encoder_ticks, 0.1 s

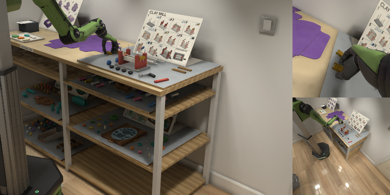R joints 21 19 76 -62 39, 603 -354 29, 9 7 -99, 78 -62 3, 36, tips 15 22 125, 21 72 126, 4 72 125, -13 73 122. Torso joints 818. Base. Camera -1531 -1154 652, 90 23 -38, 26 -97 3
2282,2267,2909,1345,2495,36,15,22,125,21,72,126,4,72,125,-13,73,122,818,0,0,2048

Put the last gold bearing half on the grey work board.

2283,2269,2922,1331,2496,36,15,21,125,21,73,126,4,72,125,-13,73,122,818,0,0,2048
